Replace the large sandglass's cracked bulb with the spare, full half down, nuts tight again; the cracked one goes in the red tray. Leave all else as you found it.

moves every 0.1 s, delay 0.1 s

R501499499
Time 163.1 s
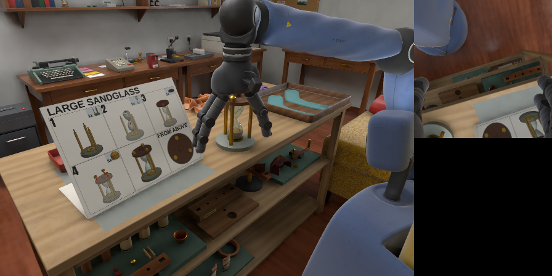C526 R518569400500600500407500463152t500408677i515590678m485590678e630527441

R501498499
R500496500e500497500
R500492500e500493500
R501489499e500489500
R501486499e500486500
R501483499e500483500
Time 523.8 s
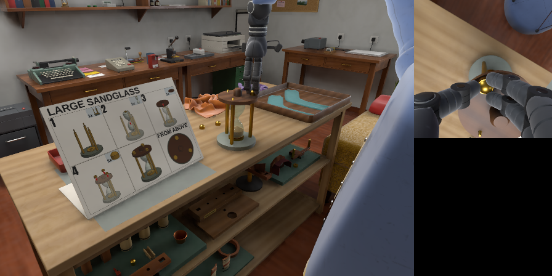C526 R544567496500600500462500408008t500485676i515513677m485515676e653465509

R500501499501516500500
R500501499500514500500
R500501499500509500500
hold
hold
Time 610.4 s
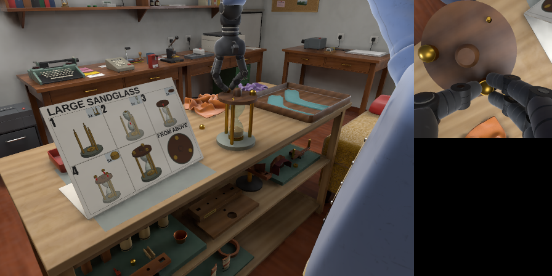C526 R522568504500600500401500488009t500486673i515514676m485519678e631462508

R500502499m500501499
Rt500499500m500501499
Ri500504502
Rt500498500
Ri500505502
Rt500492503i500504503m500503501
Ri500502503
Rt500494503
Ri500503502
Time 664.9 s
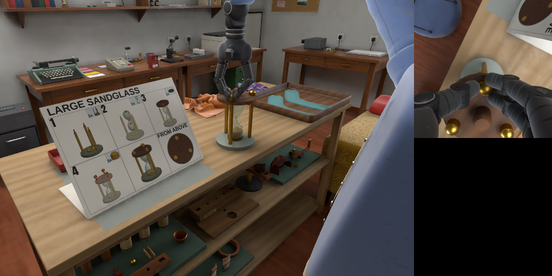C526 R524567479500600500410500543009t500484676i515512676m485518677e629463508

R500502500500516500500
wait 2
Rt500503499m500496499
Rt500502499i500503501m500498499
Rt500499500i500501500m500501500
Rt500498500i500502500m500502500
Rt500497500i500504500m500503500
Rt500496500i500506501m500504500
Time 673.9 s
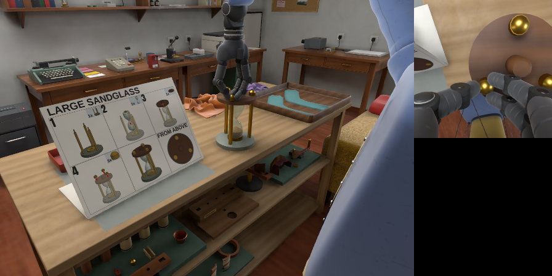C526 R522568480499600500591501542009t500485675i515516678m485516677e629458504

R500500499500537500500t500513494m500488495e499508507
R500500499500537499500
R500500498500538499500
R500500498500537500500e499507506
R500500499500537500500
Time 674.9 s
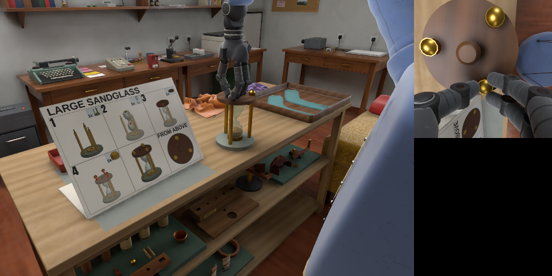C526 R523567481499600501559501419008t500484675i515515677m485514677e628461506

R500500498500537500500
R500500498500537500500t500512495i500489495m500491496e500505504
R500500498500537500500e502493494
R500500498500537500500e502493494
R500500498499538500500
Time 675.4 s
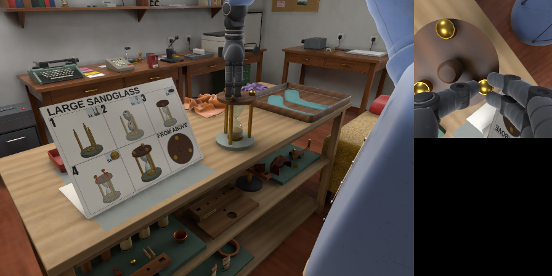C526 R523568481500600501493501400009t500484675i515515677m485515677e629461506

R500500498499538500500t500509497i500492498m500494498e501507506
R500500498500537500500t500506498i500496499m500498499
R500500497500537500500t500502500i500499500m500501501
R500501497500537500500e501505505
R501501498500537500500t500503499e502498499
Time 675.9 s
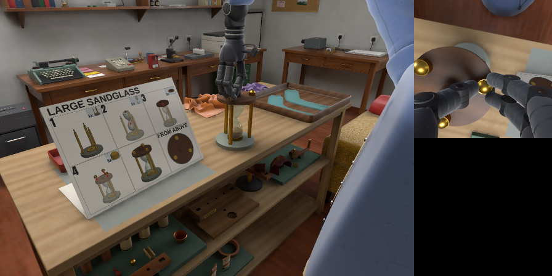C526 R524567481500600501431500428009t500482676i515514677m485514677e629462508

R501500497500537500500
R500501498500537500500e501506505
R500501498500537500500i500499500e502499498
R500501497500538500500e503492493
R500501497500538500500
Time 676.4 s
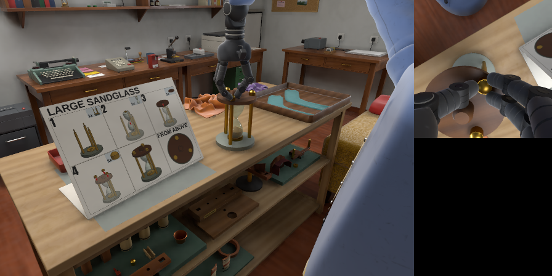C526 R524567480500600500401500488010t500482676i515515677m485515677e629462507

R500501497500537500500e500504505
R500501498500536500500
R500501497500530500500e500506505
R500501497500521500500
R500501498500511500500
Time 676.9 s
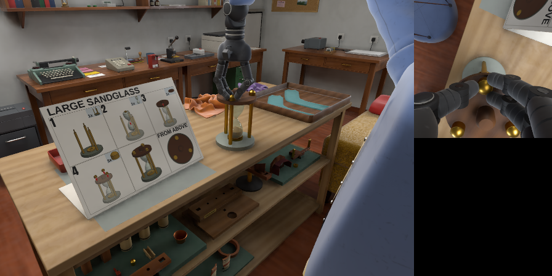C526 R524567480500600500414500551011t500483676i515515677m485516677e629461507

R500501498500504500500m500497499
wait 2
Rt500502499m500498499
Rt500501500i500499500m500499500
Rt500499500i500501500m500501500
Rt500498500i500502500m500502500
Rt500496500i500504500m500504500
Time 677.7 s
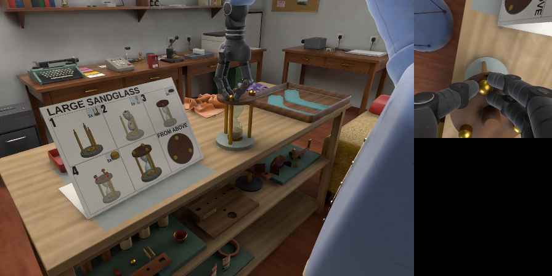C526 R524567480500600500420500560012t500482676i515516677m485517677e629462507

Rt500495500i500505500m500505500
Ri500505500m500504500
Rt500498500i500503500
Rt500499500i500502500
Rm500501501
R500498499t500499501i500501501
R500495499
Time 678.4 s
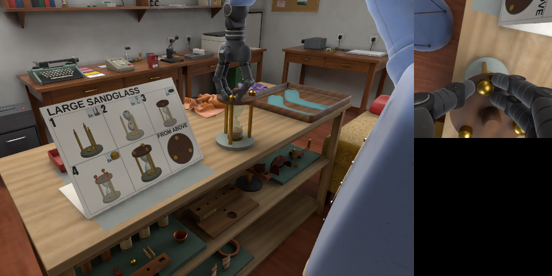C526 R524568479500600500420500559023t500477676i515522677m485522677e629462508

R500492498500498500500
R500491498500489500500
R500492499500478500500e503495496
R500496500500466500500
R500498500500457500500e502494495
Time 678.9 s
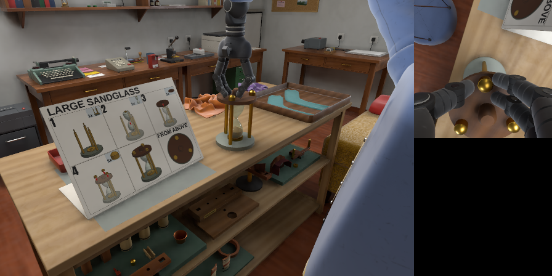C526 R524565480500600500411500545024t500476677i515523678m485523678e630460506

R500499500500454500500
R500498500500453500500e502494494
R500499500500452500500
R500498499501453500500e502493494
R499498499501453500500
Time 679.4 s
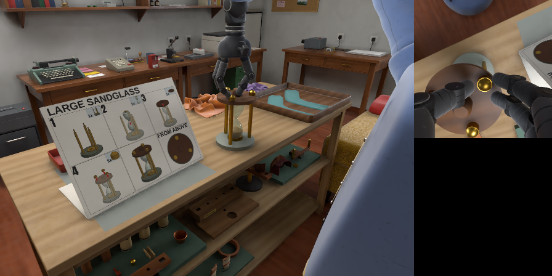C526 R524565480500600500407500464024t500476677i515523678m485523678e631457503

R499499500500453500500e501493493
R499500500500452500500
R499499500500451500500e501494493
R498498499500451500500
R498498498500451500500e500492492
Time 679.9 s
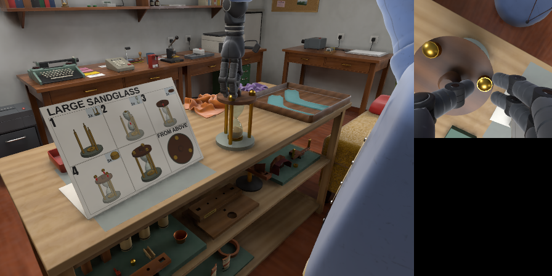C526 R524565481500600500470500405024t500476677i515523678m485523678e631453498

R499499498500451500500
R499498498500450501500e501492491
R499498497500451501500
R499498497501459500500e499503503
R499500498501470500500e497515517
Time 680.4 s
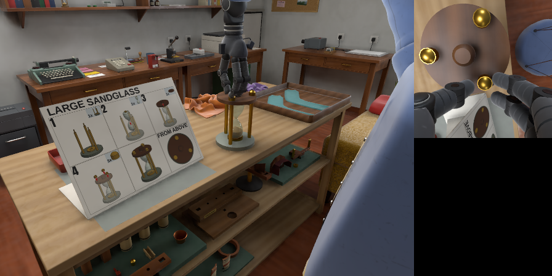C526 R523564481500600500557500418024t500476677i515523678m485523678e631448493

R499503499500483500500e498518521
R500504498e498515516
R500505498
R499504498
R500503499
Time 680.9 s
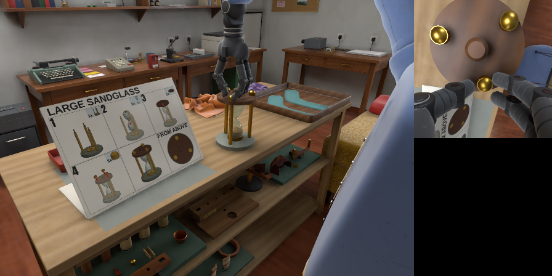C526 R523566481500600500579500438024t500476677i515523678m485523678e629454500

R500503499
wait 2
Rt500499500
hold
Rt500504500i500496500m500496500
Rt500506500i500494500m500495500
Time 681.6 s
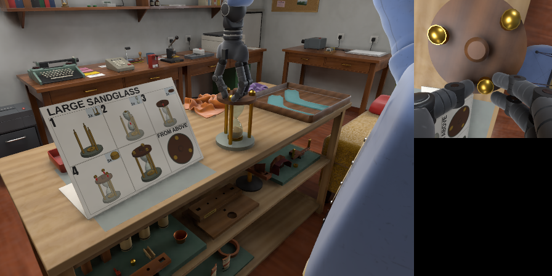C526 R522568481500600500578500438025t500476677i515523678m485523678e629455501

Rm500495500
Rt500505500i500499500m500495500
Rt500509497i500492497m500494498
Rt500516492i500485494m500488495
Rt500512494i500488495m500491496
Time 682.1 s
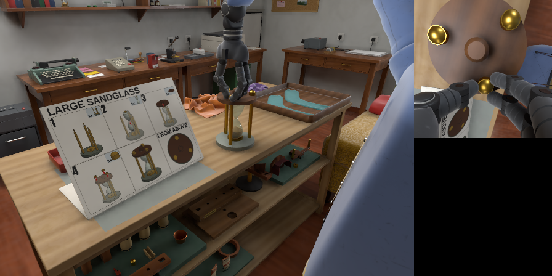C526 R522568481500600500578500438013t500483677i515519678m485517678e629455501

Rt500507497i500491497m500495498
Rt500510496i500490496m500493497
Rt500512495i500489496m500492497
Ri500488496
Rt500514494i500487495m500490496
R500498499500503500500
R501498499500508500500
R501498499500513500500
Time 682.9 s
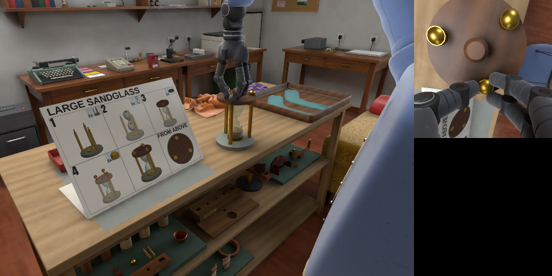C526 R523568481500600500576500435011t500483676i515518678m485516677e629455501

R501498500500517500500
R501498500500521500500i500488496
R500499499500525500500t500515494i500487496e500504504
R501499499500530500500t500517493i500485495m500488496
R501498499500534500500t500519492i500484494m500486495
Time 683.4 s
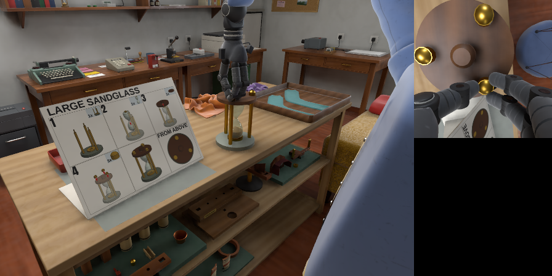C526 R523568481500600500547500412011t500483676i515518678m485516677e629457503

R501498499500536500500t500519491m500486494e500507507
R501498499500536499500t500518492m500487495
R501498499500536499500t500517492i500485494m500488495
R501499499500536500500i500486494e501507506
R502499499501536500500t500516493i500486495m500489495
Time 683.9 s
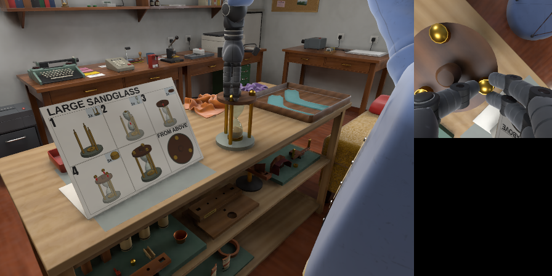C526 R523568481500600500482500402010t500484676i515517678m485515677e629460506

R502498498501536500500
R501498498500536500500t500515493e501507506
R501498498499536500500
R501498498500536500500e501499499
R501498498500535500500e503490492
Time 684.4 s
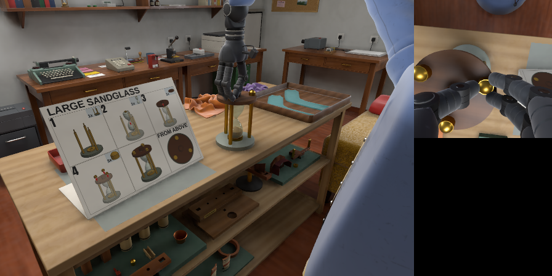C526 R524568481500600500425500434010t500484676i515517678m485515677e629463508

R501498498500530500500
R501498498500522500500
R501498499500512500500
Rt500514494i500487495m500489496
Rt500511496i500489496m500492497
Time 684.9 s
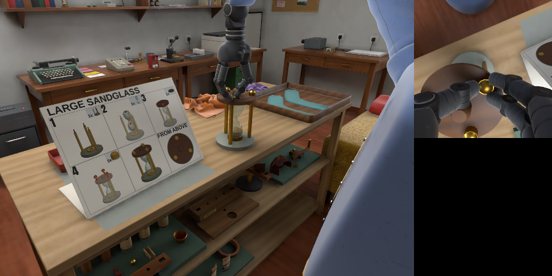C526 R524568481500600500405500470010t500484676i515517678m485515677e630461507

Rt500513495i500487495m500490496
R500499498500500500500t500515493i500485494m500488495
R500499498500506500500i500486494e500500500
R500499498500512500500t500513494i500487495m500490496
R500499498501515500500t500511496i500489496m500491497
R501499498500515500500t500510496i500490496m500492497
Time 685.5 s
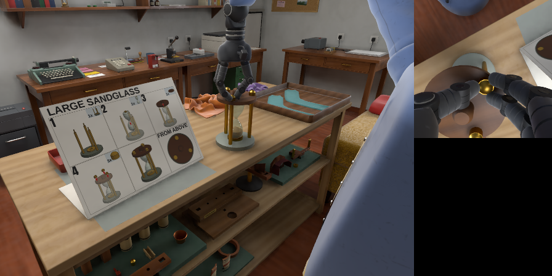C526 R524568481500600500402500481010t500484676i515517678m485515677e630461507

R501499498500515500500
R500499498500515500500i500489496
R500499498500510500500t500513494i500488495m500490496e500501501
Rt500512495m500491497
Rt500510496i500490496m500492497
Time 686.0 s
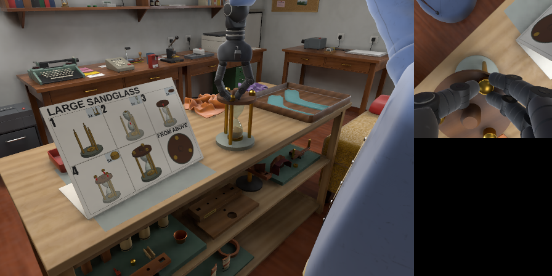C526 R524568480500600500400500504010t500484676i515517678m485516677e630462508

hold
R500499498500501500500
R500499498500505500500t500511496
R501499499500510500500t500512495i500489496m500491496
R501499498500513500500t500514494i500487495m500490496
R500499498501513500500t500511495i500489496m500491496
